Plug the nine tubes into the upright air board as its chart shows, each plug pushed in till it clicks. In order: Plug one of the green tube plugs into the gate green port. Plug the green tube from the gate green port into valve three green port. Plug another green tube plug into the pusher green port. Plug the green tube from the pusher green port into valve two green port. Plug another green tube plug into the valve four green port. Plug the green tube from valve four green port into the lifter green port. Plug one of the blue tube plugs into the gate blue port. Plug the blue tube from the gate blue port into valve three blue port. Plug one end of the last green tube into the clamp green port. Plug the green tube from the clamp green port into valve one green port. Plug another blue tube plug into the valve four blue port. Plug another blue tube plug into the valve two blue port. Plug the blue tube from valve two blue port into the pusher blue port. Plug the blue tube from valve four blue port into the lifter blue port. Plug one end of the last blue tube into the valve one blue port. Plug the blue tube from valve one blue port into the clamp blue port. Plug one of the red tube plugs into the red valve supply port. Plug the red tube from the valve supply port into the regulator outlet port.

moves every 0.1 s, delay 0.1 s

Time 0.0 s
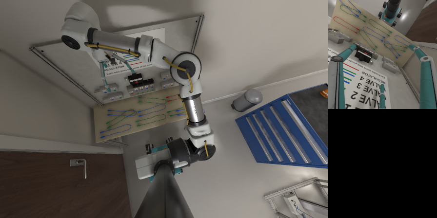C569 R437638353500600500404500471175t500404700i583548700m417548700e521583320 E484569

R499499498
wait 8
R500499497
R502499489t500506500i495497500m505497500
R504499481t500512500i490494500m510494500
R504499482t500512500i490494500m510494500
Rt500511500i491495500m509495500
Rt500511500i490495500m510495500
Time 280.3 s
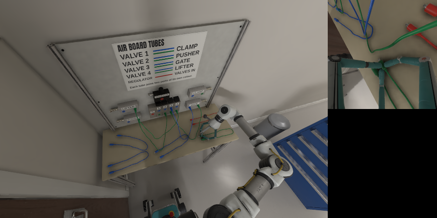C553 R572719344454584472572554543010t500492665i510506668m487505667e637660280 E484553

Rt500502500i493496496m506499498
hold
hold
R500500502
R500498506t500503499i492495495m508498497
R501498511
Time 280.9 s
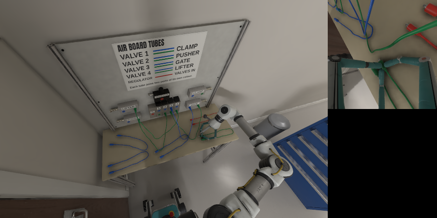C553 R572719344454584472572554543010t500492665i510506668m487504667e637660280 E484553

R502498513t500505498i490495494m510498496
R502499510
Ri489494493m511498495
Rt500503499i488494493
hold
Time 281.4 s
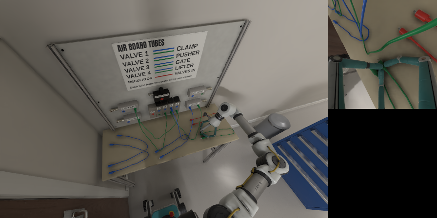C553 R572718348454584472572554543007t500495664i511505668m488503667e635660283 E484553

hold
Rt500503500m511498495
hold
hold
hold
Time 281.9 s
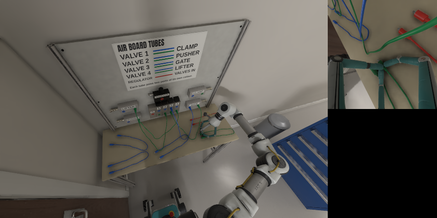C553 R572718348454584472572554543006t500496663i511505669m488503667e635660283 E484553

hold
hold
R499499499t500498501i492496494m508500496
Rt500491504i499500497m501503499
Rt500486504i504504498m497506500
Rt500486504i505505499m496507501
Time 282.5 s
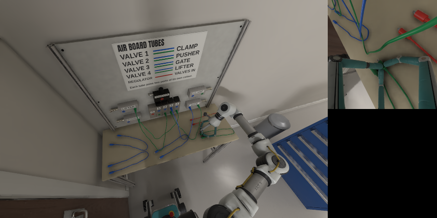C553 R572718348454584472572554543010t500491665i511505668m488503667e635660283 E484553

Rt500493501i506504500m496506501
Ri503501500m496505501
hold
Rt500501500i499500500m498504501
hold
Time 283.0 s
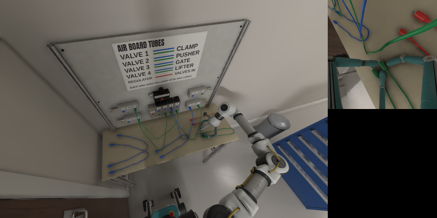C553 R572718348454584472572554543025t500481667i517509667m484509667e635660283 E484553

hold
hold
R500499499500501501500
R499499498500506501500m499503501
R499499498500512501500m499503502
R499501497500513500500m499502502
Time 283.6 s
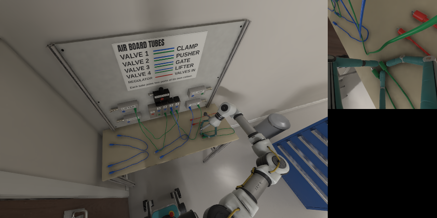C553 R572718348453584473574554541024t500482667i516510667m484510667e636660283 E484553

R499503497501511500500m499501502
R498503498500507500500m499500501
R498503498500504501500
R498502498m499500501
Rm499500502
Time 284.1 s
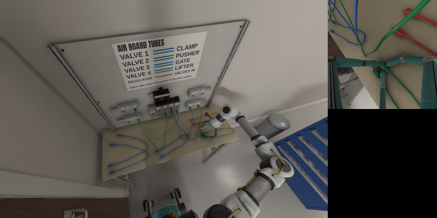C553 R572718349451584479578554532024t500482667i516509667m484510667e638659279 E484553

Rm499500502
hold
Ri500500501m499500502
hold
R498502498
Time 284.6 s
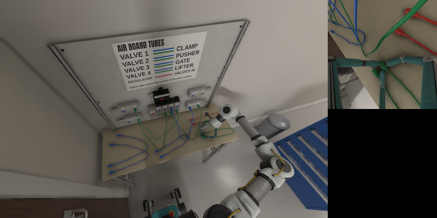C553 R572718349450584479578554532023t500482667i515509667m484509668e638659279 E484553

R498503498
hold
hold
R498504498t500504500i496498500m504498500
Rt500505500m505498499
Rt500505500i496498500
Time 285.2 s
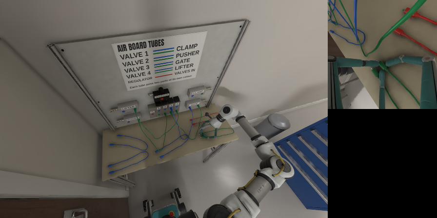C553 R572719349450584479578554532019t500484667i514507667m485507668e638660279 E484553

Rt500505500i496498500m505499500
Rt500499500i496498500
Rt500499500i500501500m505500500
Rt500501500i498499499m502501500
Rt500505498i495498497m505500498
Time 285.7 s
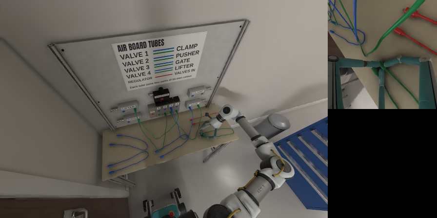C553 R572719349450584479578554531013t500486667i511505667m488504667e638660279 E484553

Rm506499497
Rt500505498m505499498
Ri494497497m506499497
Rt500504499i493497497m507499497
Rt500504498i492496496m508498496
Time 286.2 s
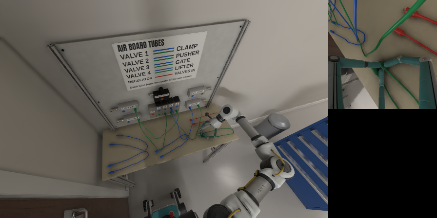C553 R572719349450584479578554531011t500489666i511506667m488504667e638660279 E484553

hold
Rt500505498i491495495m509497496
Ri490495494m510497495
hold
hold
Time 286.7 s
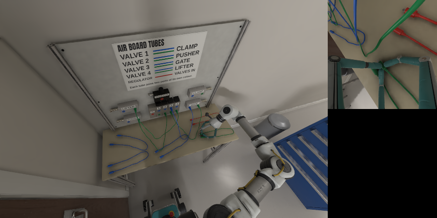C553 R572719349450584480578554531009t500492663i511505667m488503667e638660279 E484553

hold
R498497498
R498491498
R498482498
R499475498501502501500i491496495m509498496
R500471497500506501500t500501500i492497496m508499497
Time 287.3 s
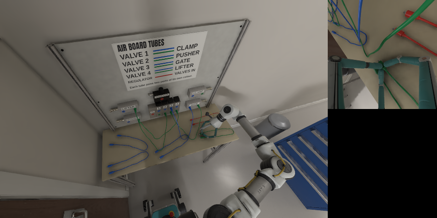C553 R572716348450584479578554531008t500493664i511505667m488503666e638659278 E484553

R502472495500510502500
R503474494499515502500
R504477492499520503500
R504478492499522504500
R505480491499524505500
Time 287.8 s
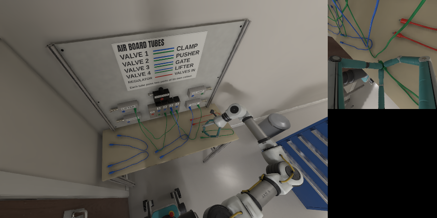C553 R573705347445582489581557516008t500493664i511505668m488503667e641657272 E484553

R505480491500524505500
R504480491500524505500
R504479491501524504500e512497463
R503479492501524504500e510500464
R503475495501524504500
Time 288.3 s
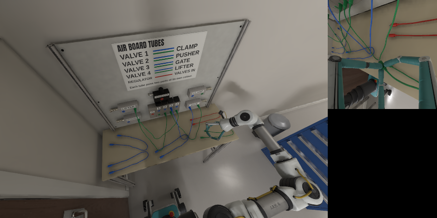C553 R575697346439579509578561489008t500493664i511505668m489503667e647655257 E484553

R503471498501524505500
R502465503501524504500
R501460508502524504500
R500456511502524504500
R500455512502524504500
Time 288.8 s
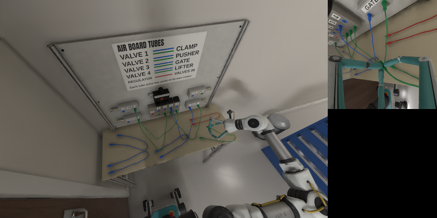C553 R576685349442575531566566465008t500493664i511505668m488503667e650655246 E484553

R500454513503524503500
R499455514503524503500
R497458519503525503500
R496462524503525503500
R493467532504525502500
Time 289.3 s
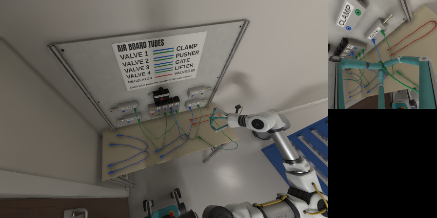C553 R577667357453571552547570447008t500493664i511505668m488503667e650653248 E484553

R492471539504524502500
R491474543504523502500
R490478544504522502500
R489485543503518501500t500501501
R489491541503513500500t500501500i491496495m509499496
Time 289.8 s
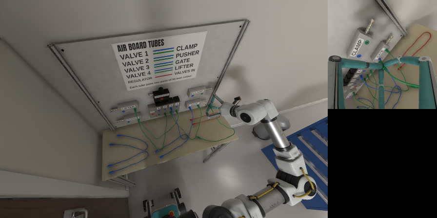C553 R575656375471567568526574438008t500494664i511505668m489503667e645652264 E484553

R489499540m508499496
R489503536i492497495
R491504525e492499516
hold
hold
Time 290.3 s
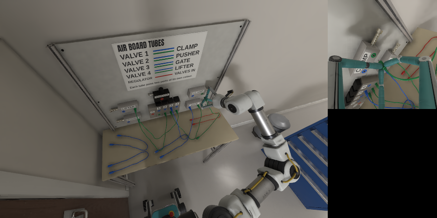C554 R571656389476566571521575437008t500494664i511505668m489503667e638652278 E484553

hold
hold
hold
R499498499
hold
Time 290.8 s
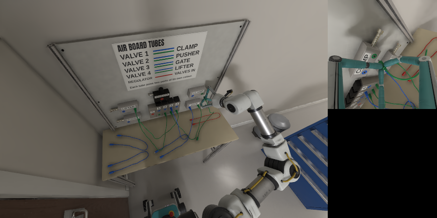C553 R571657390477566572521575438008t500494664i511505668m489503667e638651278 E484553

hold
hold
hold
hold
hold
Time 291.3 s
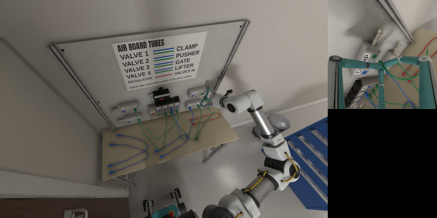C553 R571656390477566572521575438008t500494664i511505668m489503667e638651279 E484553

hold
hold
hold
hold
hold
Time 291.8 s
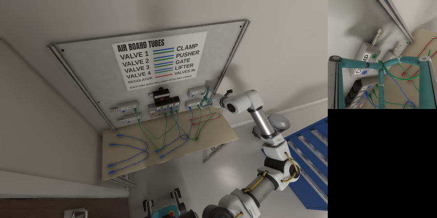C553 R571656390477566572521575438008t500494664i511505668m489503667e638651279 E484553

R498498502
R496498506500499500500
R495498510499498500500
R495498511
R496498510500498501500
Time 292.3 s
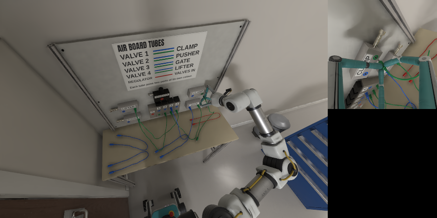C553 R570656393476566571522575437008t500494664i511505668m489503667e637651280 E484553

R496498507
R497498505
R497498504501500500500
R498498503506501501500
R498498503510501503500i491496495m508498496
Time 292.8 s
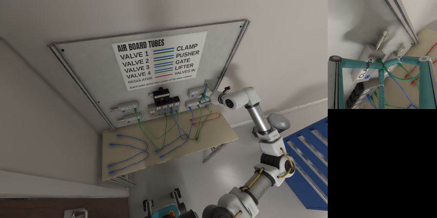C553 R569656396474566571522576438008t500494664i511505668m489503667e635651283 E484553

R499497501510500503500t500501500i490495495m509497495
Rt500502500m510497495
Rt500502499i489495494m511497494
hold
hold
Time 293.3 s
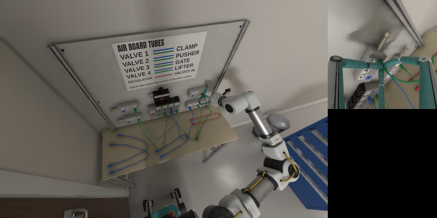C553 R569655397473558577520582446007t500495664i511506667m488503667e638653279 E484553

hold
R498499501505500502500
R498499501511500504500
R498499502515500505500t500501500m511497495
R499498502516500506500
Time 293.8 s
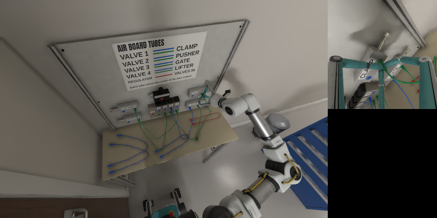C553 R568655398471552581517586451007t500495663i510506667m488503667e639653277 E484553

R498498502516500506500
R498499502516500506500i490494495m511498495
R497499501512500504500
hold
Rm512499495
